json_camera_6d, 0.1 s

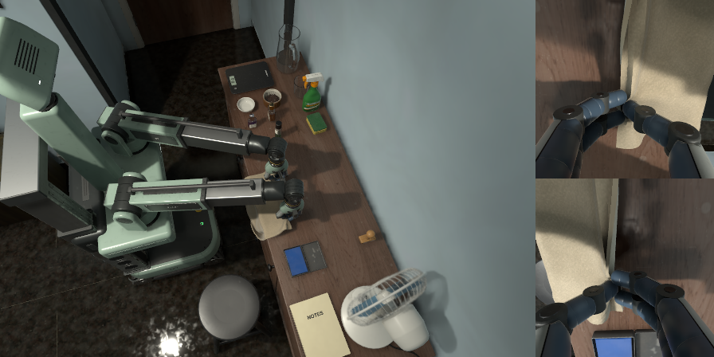R 88 148 1358, 0 45 89, 96 -25 13, 0, tips 0 -16 142, 12 -5 144, -12 -4 143. L 35 0 1431, 1 45 90, -96 25 -12, 0, tips 0 7 145, 12 -6 147, -12 -6 145. Camera 2134, 0 -45 -89
{"right": {"position": [0.088, 0.148, 1.358], "rotation": [-0.277, -0.859, 0.432, 0.961, -0.247, 0.125], "gripper": 0.000, "thumb": [0.000, -0.016, 0.142], "index": [0.012, -0.005, 0.144], "middle": [-0.012, -0.004, 0.143]}, "left": {"position": [0.035, 0.000, 1.431], "rotation": [0.272, 0.861, -0.431, -0.962, 0.245, -0.116], "gripper": 0.000, "thumb": [0.000, 0.007, 0.145], "index": [0.012, -0.006, 0.147], "middle": [-0.012, -0.006, 0.145]}}

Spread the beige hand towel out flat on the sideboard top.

{"right": {"position": [0.081, 0.144, 1.345], "rotation": [-0.277, -0.859, 0.431, 0.961, -0.247, 0.127], "gripper": 0.000, "thumb": [0.000, 0.015, 0.124], "index": [0.012, -0.029, 0.126], "middle": [-0.012, -0.026, 0.128]}, "left": {"position": [0.028, -0.004, 1.419], "rotation": [0.272, 0.861, -0.430, -0.962, 0.245, -0.118], "gripper": 0.000, "thumb": [0.000, -0.029, 0.117], "index": [0.012, 0.025, 0.126], "middle": [-0.012, 0.021, 0.128]}}
